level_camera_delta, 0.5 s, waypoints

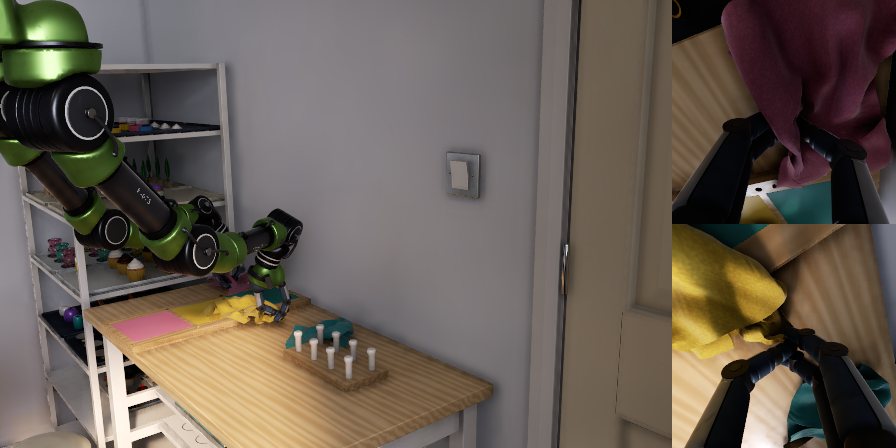R -160 577 1589, 20 96 18, 95 -23 20, 0, tips 0 5 140, 12 7 149, -12 -7 142. L -341 585 1901, 0 100 -1, 97 0 25, 0, tips 0 13 143, 12 2 144, -12 2 144. Base. Camera 1383, -1 21 98, 100 3 0

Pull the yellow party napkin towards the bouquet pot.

R508502489498503499500t500521485i500468480m500485490 L496499506501499500500t500473484i500520487m500520487 B500500500
